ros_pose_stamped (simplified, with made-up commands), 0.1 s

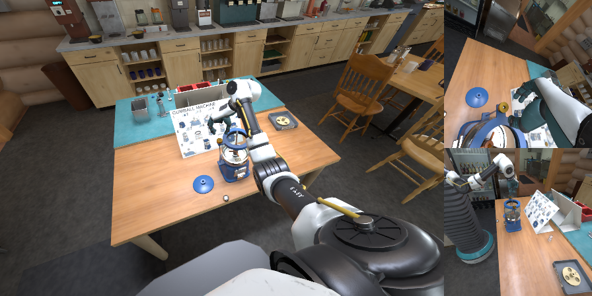R 575 -265 327, 0 0 -100, 54 84 0, 37, tips 15 21 125, 24 73 125, 6 73 125, -10 40 66, -22 40 59. Base. Head -25 48. Camera 64 -37 839, 61 -28 -74, -42 -91 0
pose: {position: {x: 0.5748, y: -0.2646, z: 0.3272}, orientation: {x: 0.281, y: 0.960, z: 0.000, w: 0.001}}
gripper: {position: 0.0368}
thumb: {thumb_x: 0.0152, thumb_y: 0.0210, thumb_z: 0.1247}
index: {index_x: 0.0236, index_y: 0.0729, index_z: 0.1253}
middle: {middle_x: 0.0061, middle_y: 0.0727, middle_z: 0.1253}
ring: {ring_x: -0.0098, ring_y: 0.0402, ring_z: 0.0660}
little: {little_x: -0.0216, little_y: 0.0396, little_z: 0.0591}
base: {forward: 0.0000, left: 0.0000, turn_left: 0.000}
head: {pan: -0.435, tilt: 0.838}

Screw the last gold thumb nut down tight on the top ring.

pose: {position: {x: 0.5662, y: -0.2589, z: 0.3110}, orientation: {x: 0.214, y: 0.977, z: 0.000, w: 0.001}}
gripper: {position: 0.0366}
thumb: {thumb_x: 0.0154, thumb_y: 0.0210, thumb_z: 0.1248}
index: {index_x: 0.0235, index_y: 0.0734, index_z: 0.1256}
ring: {ring_x: -0.0098, ring_y: 0.0404, ring_z: 0.0661}
little: {little_x: -0.0218, little_y: 0.0396, little_z: 0.0587}
head: {pan: -0.432, tilt: 0.839}
